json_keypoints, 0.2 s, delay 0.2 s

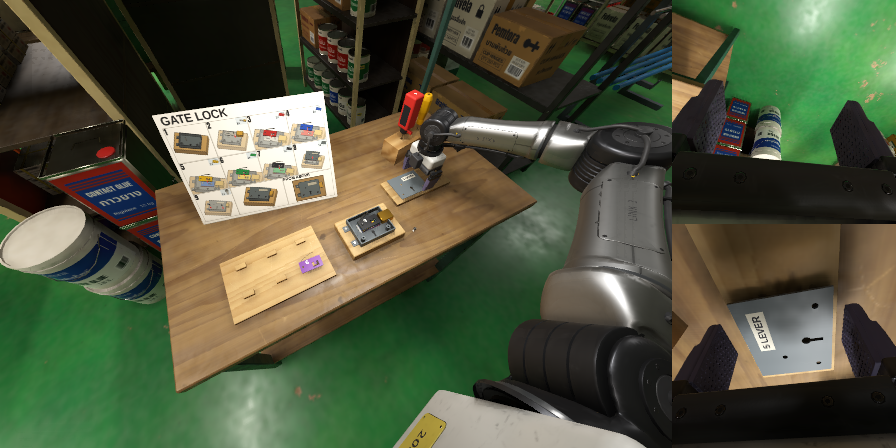R 444 -578 51, 0 0 -100, -98 22 0, 94. L 46 519 444, 0 0 -100, 0 100 0, 94. Base. Head -39 58. Camera 213 -44 582, 41 -34 -85, -64 -77 0
{"right": {"points": [443.8, -578.6, 170.9, 499.4, -591.1, 50.9, 388.2, -565.8, 50.9]}, "left": {"points": [45.9, 519.1, 564.2, 45.9, 576.1, 444.2, 45.9, 462.1, 444.2]}, "base": [0.0, 0.0, 0.000], "head": [-0.689, 1.014]}

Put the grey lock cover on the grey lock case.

{"right": {"points": [444.6, -579.3, 161.2, 500.3, -591.4, 41.2, 388.9, -567.0, 41.2]}}
